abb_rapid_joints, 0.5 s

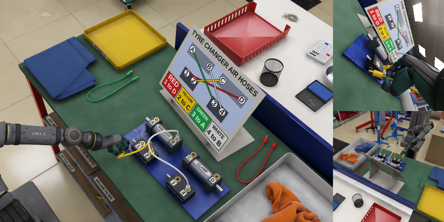R joints 84 -58 100 127 3 8 50, 490 55 72, 25 -40 -88, 90 -24 37, 0, tips 15 31 91, 16 45 93, 6 38 54. Torso joints 531. Base. Camera 95 -594 1315, 41 45 -80, 77 -63 4
MoveAbsJ [83.6,-58.2,99.7,127.4,2.9,8.3,49.7], vmax, fine, tool0;
g_MoveTo 0.0;
Set_thumb [15.1,30.6,91.2];
Set_index [16.2,45.4,92.6];
Set_middle [5.7,37.6,54.1];
Set_torso [531.3];
Set_base [0.0,0.0,0.0];

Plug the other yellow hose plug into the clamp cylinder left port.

MoveAbsJ [85.0,-60.5,100.1,111.6,-5.1,35.4,39.7], vmax, fine, tool0;
Set_thumb [14.8,36.3,88.0];
Set_index [16.5,39.7,89.4];
Set_middle [5.7,37.4,54.6];
Set_base [-0.3,0.0,0.0];
